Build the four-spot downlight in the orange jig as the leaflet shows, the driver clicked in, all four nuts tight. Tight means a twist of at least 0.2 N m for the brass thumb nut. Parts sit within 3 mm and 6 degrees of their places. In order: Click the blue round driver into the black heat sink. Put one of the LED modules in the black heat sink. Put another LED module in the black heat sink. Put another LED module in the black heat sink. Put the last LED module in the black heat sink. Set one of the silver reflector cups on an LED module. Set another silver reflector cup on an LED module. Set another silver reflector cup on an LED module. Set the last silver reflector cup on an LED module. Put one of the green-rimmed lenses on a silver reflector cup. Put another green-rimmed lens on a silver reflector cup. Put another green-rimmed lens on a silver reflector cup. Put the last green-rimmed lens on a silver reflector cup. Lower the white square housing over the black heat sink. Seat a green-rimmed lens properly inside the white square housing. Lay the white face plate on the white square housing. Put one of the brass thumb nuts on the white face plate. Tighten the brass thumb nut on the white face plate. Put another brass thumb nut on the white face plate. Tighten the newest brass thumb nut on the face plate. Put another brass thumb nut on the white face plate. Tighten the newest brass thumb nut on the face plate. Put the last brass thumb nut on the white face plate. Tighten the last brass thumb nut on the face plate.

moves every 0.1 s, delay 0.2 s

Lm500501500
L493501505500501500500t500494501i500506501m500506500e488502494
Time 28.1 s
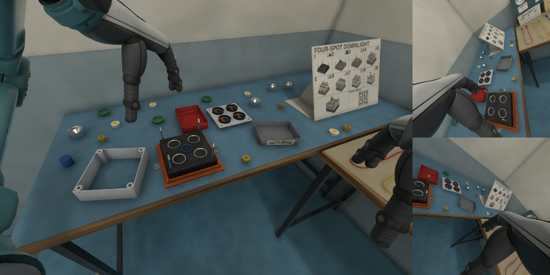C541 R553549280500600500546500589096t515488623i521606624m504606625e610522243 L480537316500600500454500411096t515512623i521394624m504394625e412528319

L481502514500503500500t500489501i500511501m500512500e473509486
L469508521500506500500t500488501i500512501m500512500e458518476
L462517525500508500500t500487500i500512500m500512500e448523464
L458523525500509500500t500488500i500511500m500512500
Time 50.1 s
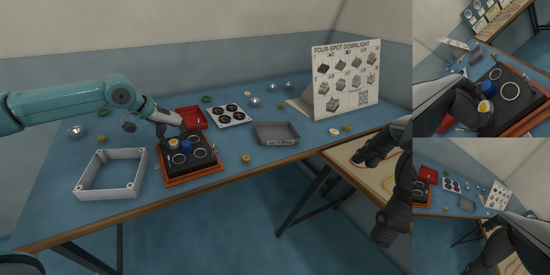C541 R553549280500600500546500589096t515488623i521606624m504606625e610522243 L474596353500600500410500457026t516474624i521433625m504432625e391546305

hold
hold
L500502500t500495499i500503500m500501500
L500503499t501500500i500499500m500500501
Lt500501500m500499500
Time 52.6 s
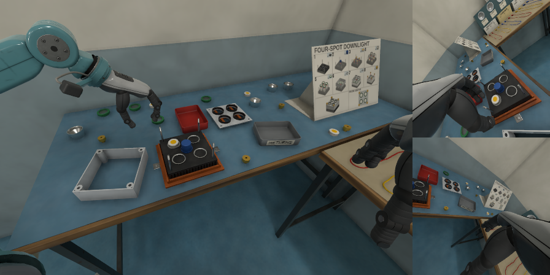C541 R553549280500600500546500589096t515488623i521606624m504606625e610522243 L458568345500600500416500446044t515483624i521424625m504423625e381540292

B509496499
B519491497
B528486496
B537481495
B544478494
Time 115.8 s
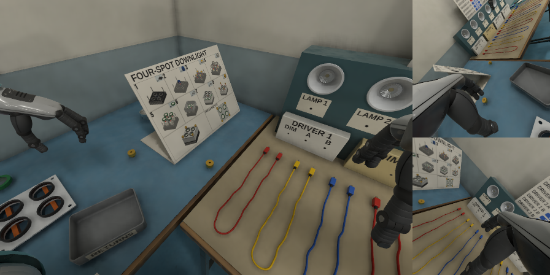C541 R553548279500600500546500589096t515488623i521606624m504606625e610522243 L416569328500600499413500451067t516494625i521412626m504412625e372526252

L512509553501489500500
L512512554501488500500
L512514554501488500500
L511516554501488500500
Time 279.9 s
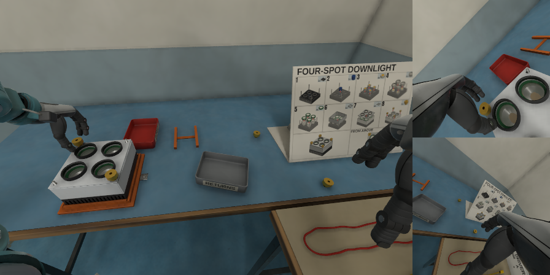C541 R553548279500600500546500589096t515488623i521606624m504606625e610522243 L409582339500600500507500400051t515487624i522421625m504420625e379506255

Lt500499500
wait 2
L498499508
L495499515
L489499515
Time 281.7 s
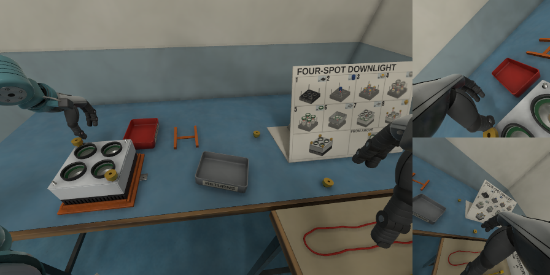C541 R553549279500600500546500589096t515488623i521606624m504606625e610522243 L412581349500600500507500400046t517482624i522421625m504420625e379509264

L491500482t497504501
L493499485t497501500
L497499487
L499501493
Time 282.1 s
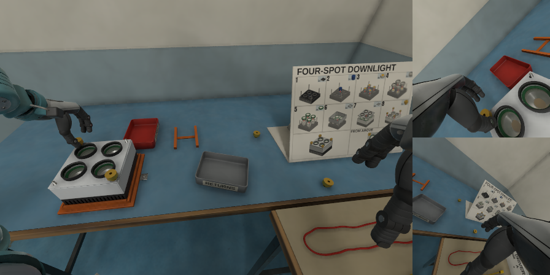C541 R553548279500600500546500589096t515488623i521606624m504606625e610522243 L410581342500600500507500400051t517486625i522421625m504420625e379506258

L500502498t499499500
hold
hold
hold
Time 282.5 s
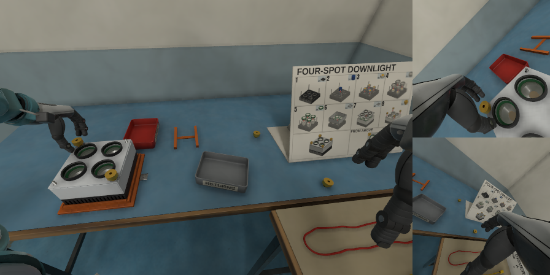C541 R553548279500600500546500589096t515488623i521606624m504606625e610522243 L409582339500600500507500400050t515486625i522421625m504420625e380505254

L500499500500493500500t500497500i499502501m501503500
L500499501500485500500i499502500m501501499
L499499501500482500500t500492499i500505500m500503500
L499499501500482500500t500499500i500501500m500501500
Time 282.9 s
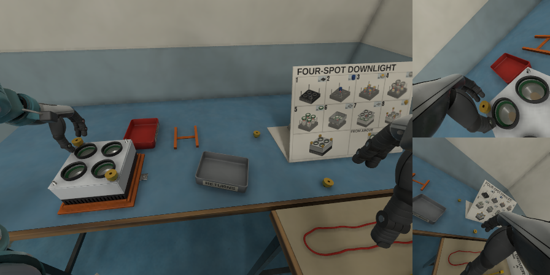C541 R553548279500600500546500589096t515488623i521606624m504606625e610522243 L409581339500600500517500402046t515484625i521422626m504422625e380506256

L499499501500482500500t500494499i500504500m500503500
L499499501500482500500t500501500i500501500m500502500
L499499500500482500500i501500500m500501500
L500500500500482501500i500499500
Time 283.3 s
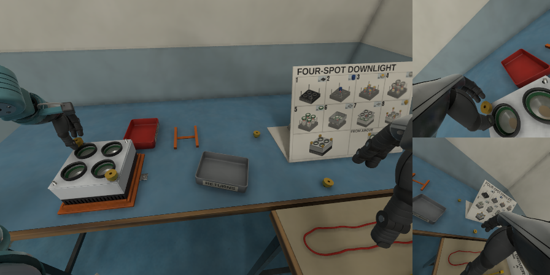C541 R553548279500600500546500589096t515488623i521606624m504606625e610522243 L409581339501600500540500408039t515479624i521426625m504424625e380506259

L500500500500482501500t500502500
L500500500500484500500
L500500500500490500500
L500501500
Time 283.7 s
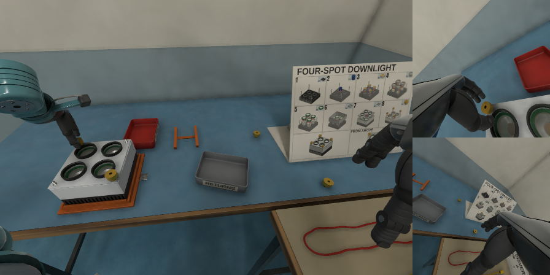C541 R553548279500600500546500589096t515488623i521606624m504606625e610522243 L408581339500600500562500422041t515481624i521425625m504425625e380507265

hold
hold
hold
L500501500t500495500i500505500m500505500
hold
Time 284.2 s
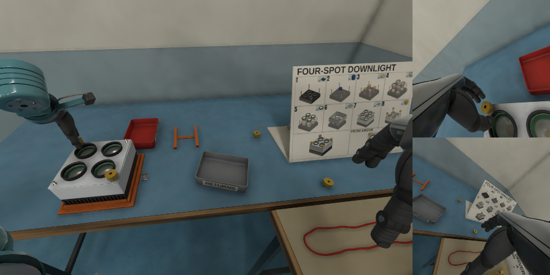C541 R553548279500600500546500589096t515488623i521606624m504606625e610522243 L408581339500600500567500426042t515482624i521425625m504425625e380508268

Lt500495500i500505500m500505500
Lt500496500i500505500m500505500
Lt500496500i500505500m500505500
Lt500496500i500505500m500505500
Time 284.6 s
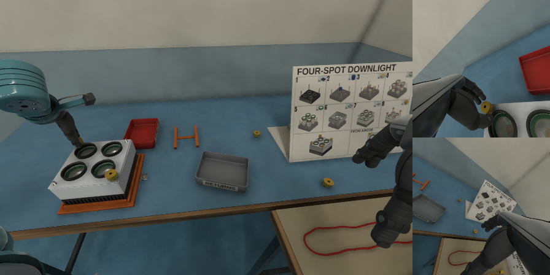C541 R553548279500600500546500589096t515488623i521606624m504606625e610522243 L408581339500600500567500425030t515477624i521431625m504431625e380508268

Lt500496500i500505500m500505500
Lt500496500i500505500m500505500
Lt500496500i500501500m500505500
L500501500500501500500t500501500m500505500
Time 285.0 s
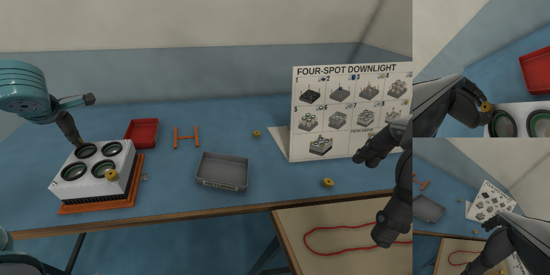C541 R553548279500600500546500589096t515488623i521606624m504606625e610522243 L408581339500600500567500425022t515473624i521436626m504436625e380508268

L500501500499508500500t500496499i500505499m500501500
L500500500499515500500t501487496i500511497m500503498
L501500500500519499500t502482495i499513496m500504498
L501500500501519499500t501483495m500504498
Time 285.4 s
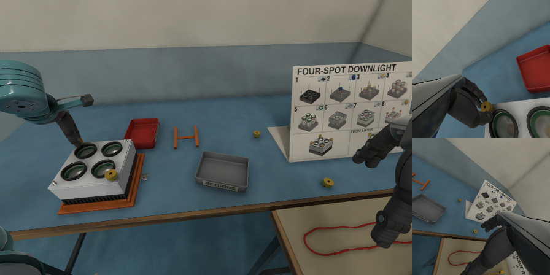C541 R553548279500600500546500589096t515488623i521606624m504606625e610522243 L408582339500600499558500419018t515472624i521437626m504440625e380507265

L501499500500519500500i499513496
L501499501500520500500
L500499501500520500500
L500499500500519500500
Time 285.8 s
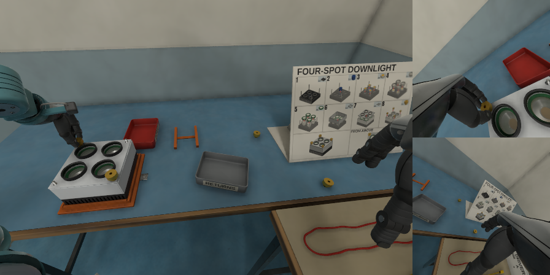C541 R553548279500600500546500589096t515488623i521606624m504606625e610522243 L408582339500600500536500407017t515470624i521437626m504440625e380506260

L500499500500519500500
L500500500500520499500
L500500500500520499500e499501493
L500500500500519500500
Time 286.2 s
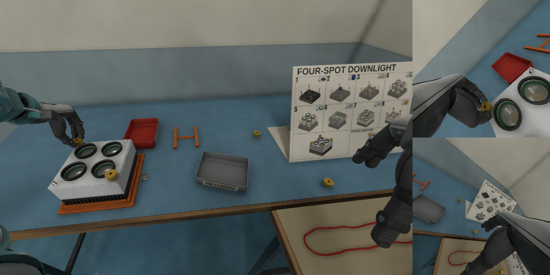C541 R553548279500600500546500589096t515488623i521606624m504606625e610522243 L408582339500600500508500400017t515471624i521437626m504440625e380505255

L501500500500519500500
L500500500500520500500
L500500500500520500500
L501500500500520501500
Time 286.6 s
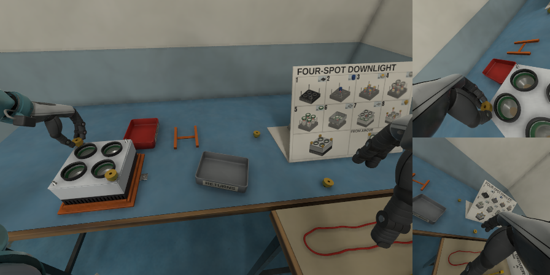C541 R553548279500600500546500589096t515488623i521606624m504606625e610522243 L408582339501600500481500402016t515471624i521437626m504440625e379506253

L501500500500520501500
L501500500500520500500
L501500500500520500500
L500500500500520500500t501482494i499514495m500504498
